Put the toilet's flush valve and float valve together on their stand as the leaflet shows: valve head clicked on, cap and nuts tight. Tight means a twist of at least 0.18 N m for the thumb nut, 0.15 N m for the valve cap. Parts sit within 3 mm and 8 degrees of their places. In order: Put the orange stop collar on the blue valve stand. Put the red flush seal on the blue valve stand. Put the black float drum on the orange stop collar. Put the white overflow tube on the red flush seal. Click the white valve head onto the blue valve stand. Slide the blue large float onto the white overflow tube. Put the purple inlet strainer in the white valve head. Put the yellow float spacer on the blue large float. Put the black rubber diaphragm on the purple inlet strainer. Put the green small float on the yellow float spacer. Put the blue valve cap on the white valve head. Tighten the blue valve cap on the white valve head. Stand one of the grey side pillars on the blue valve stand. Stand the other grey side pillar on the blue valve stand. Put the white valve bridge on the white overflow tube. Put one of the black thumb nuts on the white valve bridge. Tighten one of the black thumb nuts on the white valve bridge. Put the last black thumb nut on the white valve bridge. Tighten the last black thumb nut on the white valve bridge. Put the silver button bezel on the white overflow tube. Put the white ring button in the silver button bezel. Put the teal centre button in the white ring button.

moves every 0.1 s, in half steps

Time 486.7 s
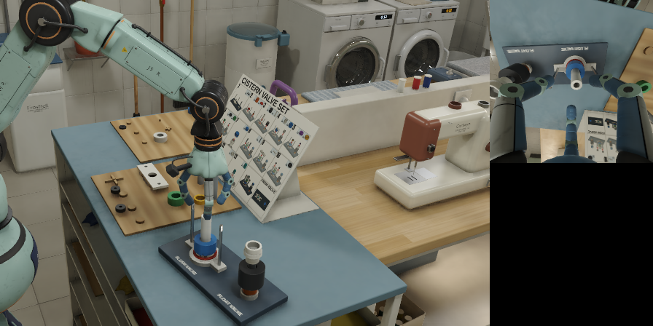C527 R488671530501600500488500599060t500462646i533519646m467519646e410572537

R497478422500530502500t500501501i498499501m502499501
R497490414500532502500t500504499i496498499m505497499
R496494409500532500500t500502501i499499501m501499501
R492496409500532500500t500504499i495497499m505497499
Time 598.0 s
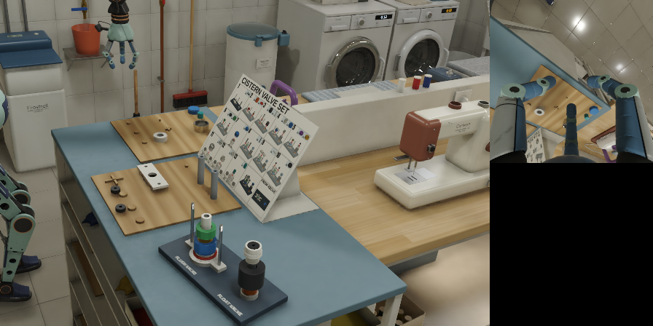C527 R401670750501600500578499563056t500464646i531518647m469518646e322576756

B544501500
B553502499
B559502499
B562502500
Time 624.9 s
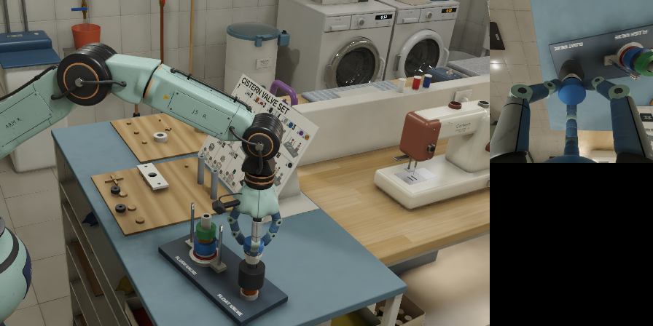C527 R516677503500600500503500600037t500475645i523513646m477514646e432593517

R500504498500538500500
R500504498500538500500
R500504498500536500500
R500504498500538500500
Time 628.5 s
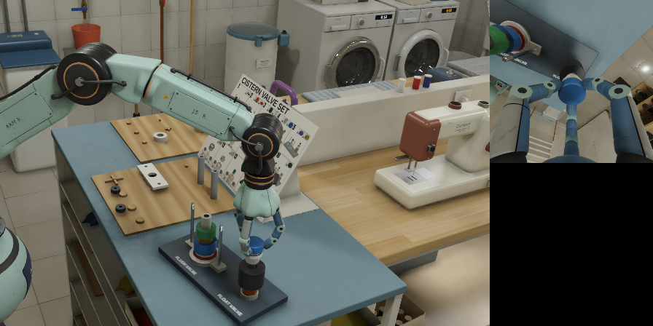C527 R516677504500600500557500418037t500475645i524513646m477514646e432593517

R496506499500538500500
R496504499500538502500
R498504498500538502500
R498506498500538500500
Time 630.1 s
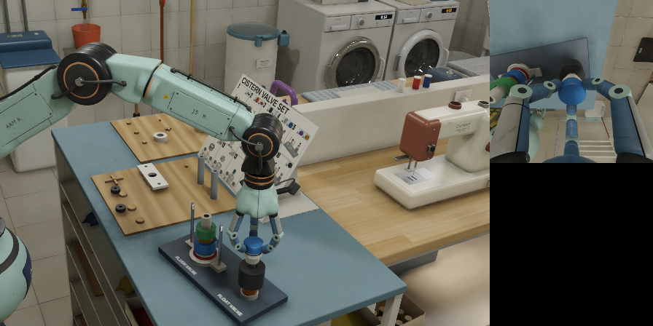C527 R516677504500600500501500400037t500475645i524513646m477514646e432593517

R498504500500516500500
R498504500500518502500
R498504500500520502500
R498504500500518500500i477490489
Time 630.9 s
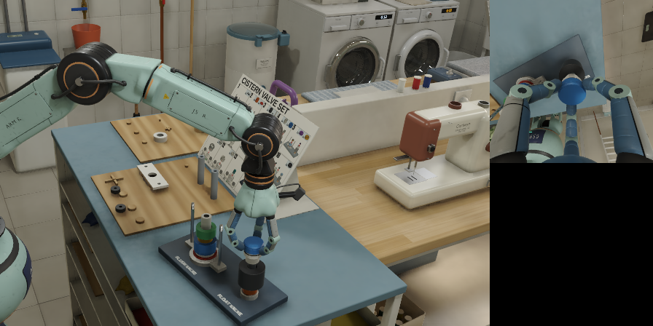C527 R516677504500600500472500404037t500475645i523514646m477514646e432593517

R498504500502518502500
R498504500500518502500
R498504500500518500500
R498504500500520500500
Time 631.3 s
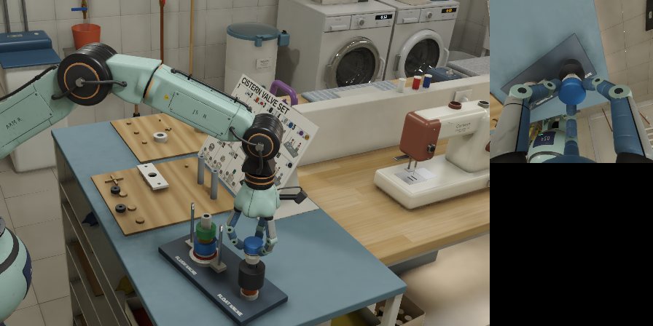C527 R516678504500600500459500409037t500475645i523514646m477513646e432593517

R498504500500520500500
R498504500500518500500
R498502500500518500500
R498504500500520502500
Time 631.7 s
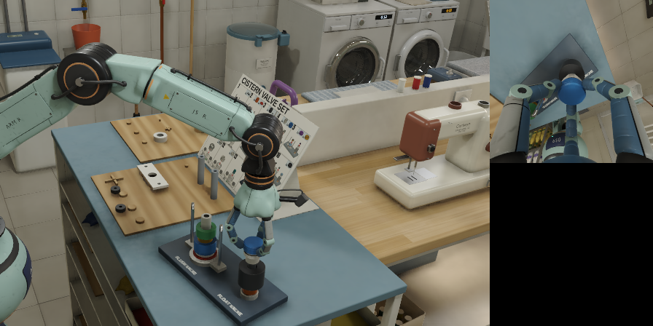C527 R516678504500600500447500415037t500475645i523514646m477513646e432593517

R498504500500520502500
R498504502500518500500
R498504502500518500500
R498502500500518500500
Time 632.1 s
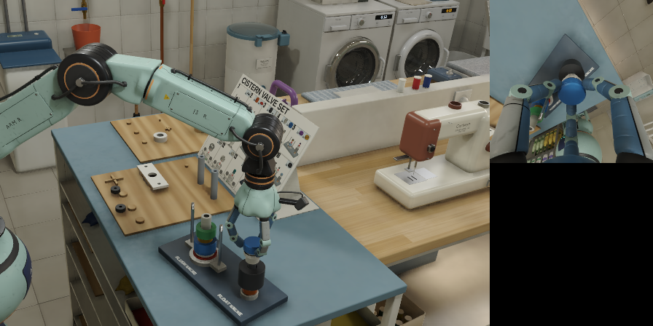C527 R516678504500600500436500424037t500475645i523514646m477513646e433593517

R500504500500518500500
R500504500500520500500
R498502502500520500500
R498504502500518500500
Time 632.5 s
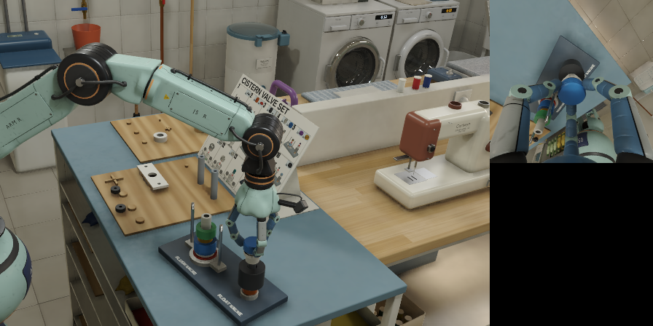C527 R516678504500600500425500433037t500475645i523514646m477513646e432593517

R500504502502518500500
R500502500502518500500
R500504500500518502500
R500504502500520502500
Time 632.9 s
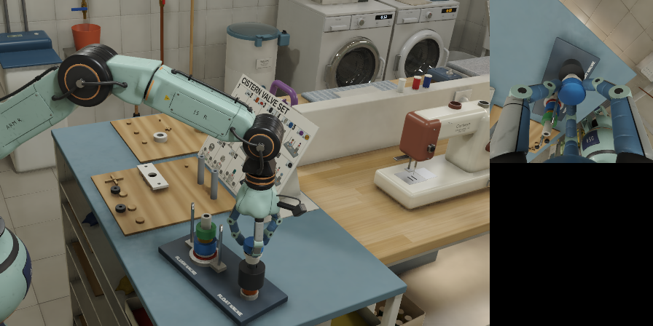C527 R516678504500600500417500444036t500475645i523514646m477513646e433594517

R500504502500520500500
R500502502500518500500
R500502502500518500500
R500504502500520500500
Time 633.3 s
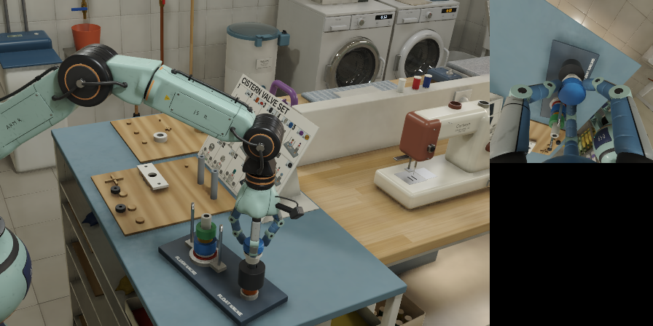C527 R516678504500600500410500456037t500475645i523514646m477513646e433594517

R500504502500520500500
R500504502500518500500i478489489m521489490
R500502502500518500500
R500502502500518500500
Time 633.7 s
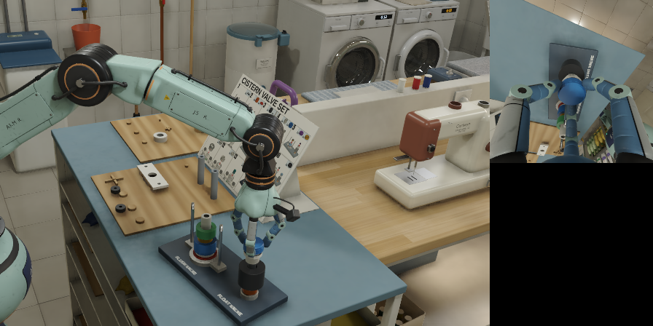C527 R516678504500600500405500469037t500475645i523513646m477514646e433594517

R500504502500518500500
R500504502500520500500
R500502502500520500500
R500504500500518500500
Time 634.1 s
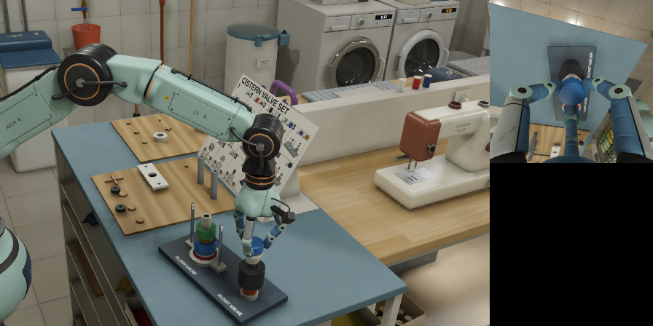C527 R516678504500600500401500483036t500475645i523513646m477514646e433594517

R500504500500516500500
R500502502500514500500
R500502502500512500500
R500504502500510500500
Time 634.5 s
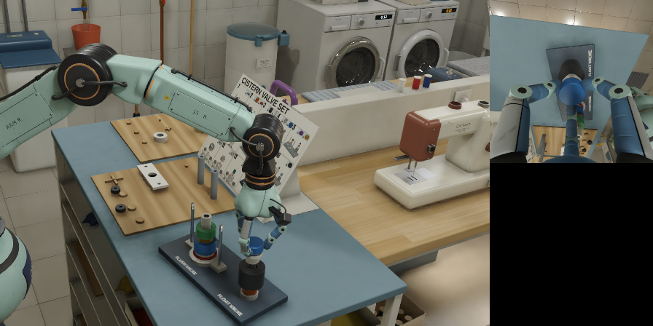C527 R516678504500600500400500493036t500475645i523513646m477514646e433594517

hold
hold
R500500500
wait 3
Rt500512496i482491492m516491493
Rt500505499i493496498m506496498
Rt500499500i501500500m499500500
Rt500497500i502502500m498502500
Rt500496500i504503500m496503500
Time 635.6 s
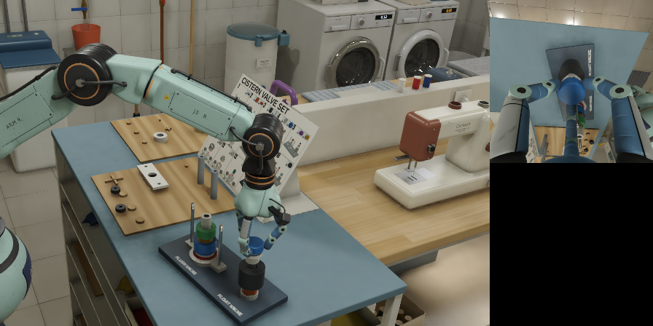C527 R516677504500600500400500494041t500472646i525514646m475515646e433594517

Rt500493500i506504500m494503500
Rt500494500
Ri503502500
hold
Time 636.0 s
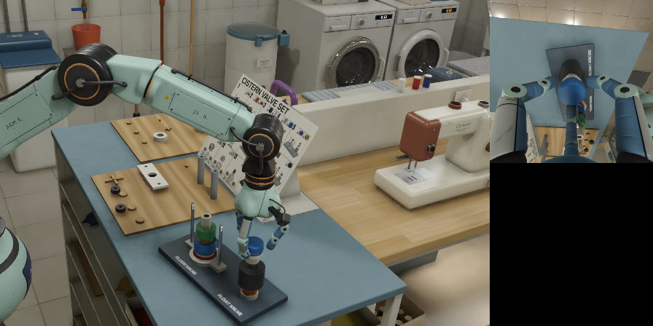C527 R516678504500600500400500494054t500466646i531518646m470517646e433594517

R500500500500492500500
R498500500500484500500
R498500500500476500500
R498500498500466500500
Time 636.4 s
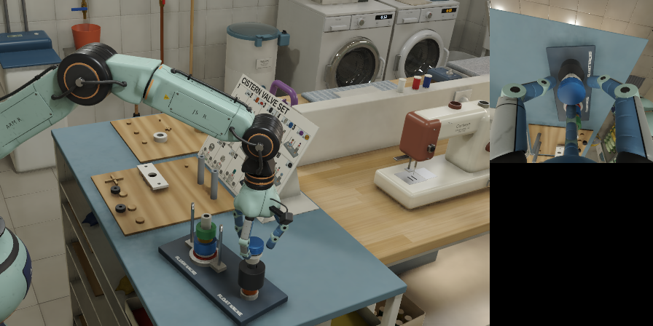C527 R516678504500600500401500483054t500465646i531518646m469518646e432593517

R500500498500452500500
R500500500500438500500
R498500500500420500500
R498500500500402500500
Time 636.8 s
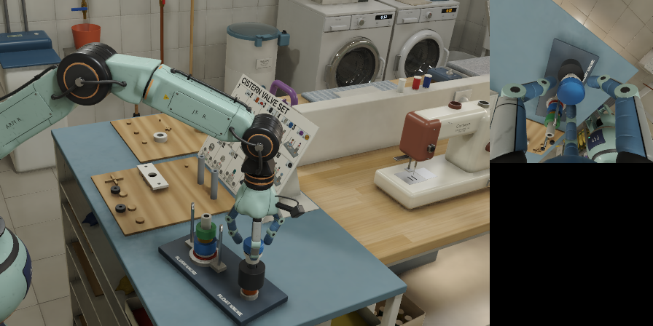C527 R516678503500600500419500441054t500465646i531518646m469518646e432593517

R500500500500394502500
R500500500500396502500
R500500500500396500500
R500500500502394500500
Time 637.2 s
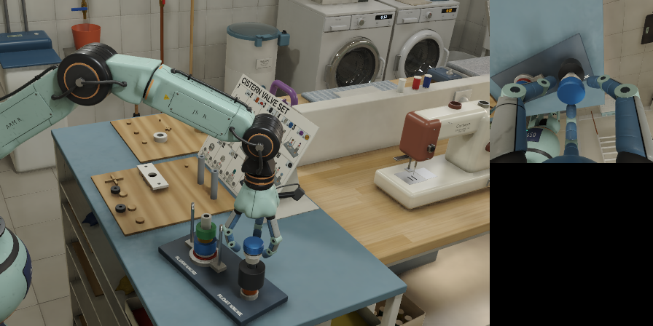C527 R516678504500600500487500401054t500465646i531518646m469518646e432593517

R500500500502396500500
R502500500500396500500
R500500500500394500500
R500500500500392500500
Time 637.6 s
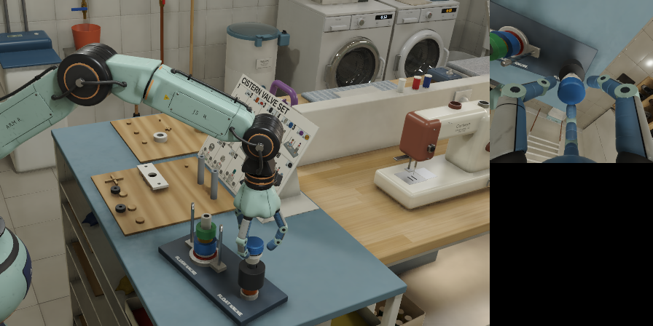C527 R516678504500600500554500416054t500465646i531518646m469518646e433593517

R500500498500396500500
R500500500500396500500
R500502500500392500500
R502500502500394500500
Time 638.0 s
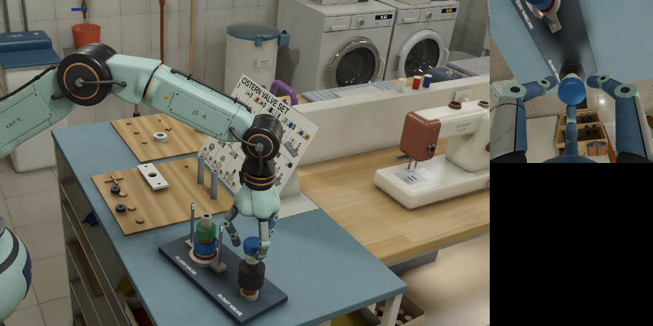C527 R516678504500600500600500490054t500465646i531518646m469518646e432593517

R500500502500396500500
R500500500500394500500
R500500498500394500500
R500500500500394500500
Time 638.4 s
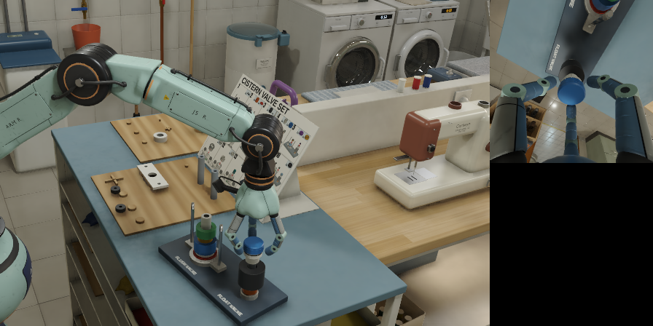C527 R516678504500600500577500564054t500465646i531518646m469518646e433593517

R500500500500394500500
R500500500500394500500
R500502500500396500500
R500502500500396500500
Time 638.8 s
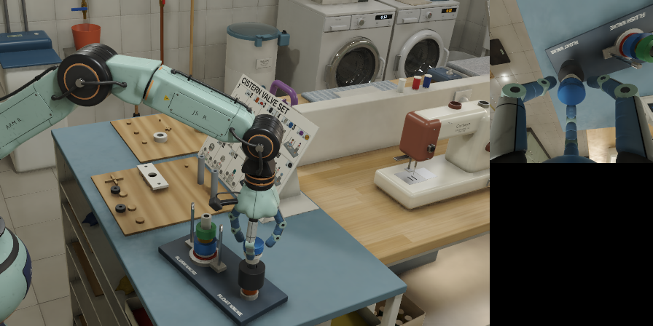C527 R515678504500600500508500600054t500465646i531518646m469518646e433594517

R500500500500394500500
R500500500498396500500
R498500500500408500500
R498498500500426500500
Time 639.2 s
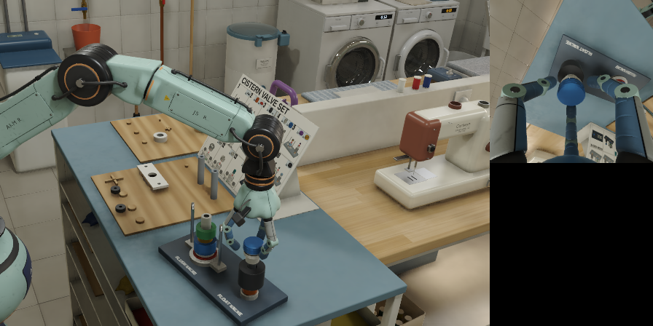C527 R515678503500600500443500582054t500465646i531518646m469518646e433594517

R500500500500442500500
R500500500500458500500
R500500500500472500500
R500500500500482500500
